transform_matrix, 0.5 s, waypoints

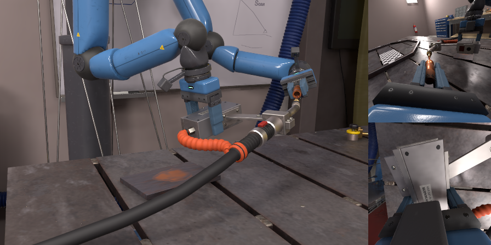R 383 -223 111, 13 18 -98, 86 -51 2, 71. L 572 6 178, 7 -99 -14, -93 -1 -37, 22. Camera 665 -1094 333, -36 91 -23, 93 37 1
right matrix: 0.489 0.862 0.131 0.383 0.844 -0.506 0.178 -0.223 0.220 0.024 -0.975 0.111; gripper: 0.071
left matrix: -0.360 -0.930 0.068 0.572 -0.159 -0.010 -0.987 0.006 0.919 -0.366 -0.145 0.178; gripper: 0.022

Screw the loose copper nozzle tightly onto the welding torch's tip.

right matrix: 0.476 0.864 0.164 0.382 0.850 -0.500 0.167 -0.223 0.227 0.060 -0.972 0.116; gripper: 0.060
left matrix: -0.514 -0.855 0.068 0.572 -0.159 0.017 -0.987 -0.010 0.843 -0.518 -0.144 0.176; gripper: 0.000
